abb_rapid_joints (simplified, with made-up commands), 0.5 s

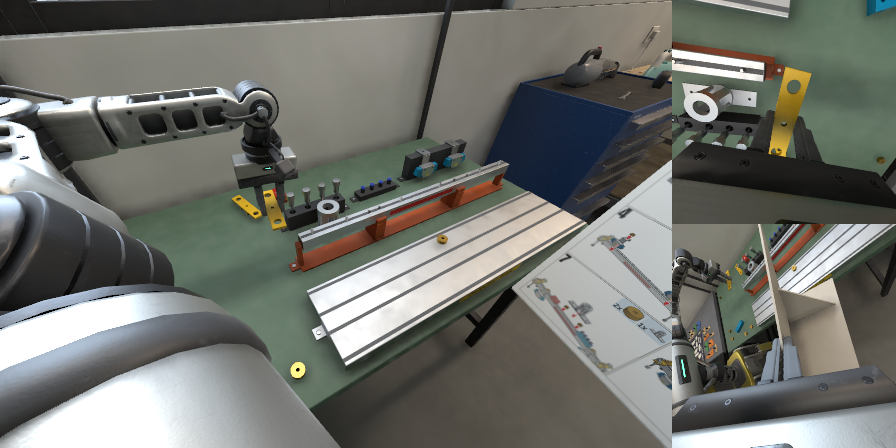R joints 116 47 -105 63 -33 93 -32, 508 -234 384, -8 70 -71, 77 -42 -49, 3. L joints 113 94 -115 112 -92 91 85, 323 448 156, -4 0 -100, -91 41 4, 27. Torso joints 449. Base. Head 43 43. Camera 101 57 507, 54 50 -68, 68 -73 0
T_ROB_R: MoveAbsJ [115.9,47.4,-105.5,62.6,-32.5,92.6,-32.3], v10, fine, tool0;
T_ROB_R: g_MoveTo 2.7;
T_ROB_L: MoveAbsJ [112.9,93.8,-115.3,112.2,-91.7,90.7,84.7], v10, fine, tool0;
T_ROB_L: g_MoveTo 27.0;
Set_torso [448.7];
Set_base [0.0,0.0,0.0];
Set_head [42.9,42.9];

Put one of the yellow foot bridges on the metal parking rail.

T_ROB_R: MoveAbsJ [115.9,47.4,-105.5,62.4,-32.3,92.9,-32.3], v10, fine, tool0;
T_ROB_R: g_MoveTo 0.1;
T_ROB_L: MoveAbsJ [108.7,65.3,-116.7,105.0,-83.7,80.4,105.0], v300, fine, tool0;
T_ROB_L: g_MoveTo 17.2;
Set_base [0.0,0.1,0.0];
